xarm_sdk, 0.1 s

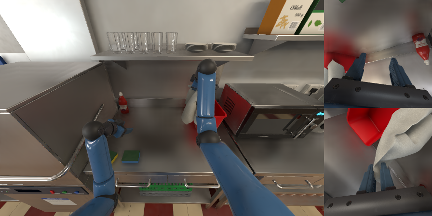R 762 -205 374, 69 -7 -72, -62 45 -64, 16. L 571 214 207, 73 -25 -64, 52 80 28, 56. Camera 118 1 664, 82 1 -58, 1 -100 0
right.set_servo_cartesian([762.2, -205.0, 374.1, -138.4, 15.7, -112.3])
right.set_gripper_position(143)
left.set_servo_cartesian([571.5, 213.6, 207.2, 156.2, 45.4, 129.5])
left.set_gripper_position(506)

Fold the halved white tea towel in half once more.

right.set_servo_cartesian([793.3, -236.3, 381.1, -136.9, 10.4, -106.0])
right.set_gripper_position(83)
left.set_servo_cartesian([572.0, 211.5, 207.3, 156.2, 45.4, 126.4])
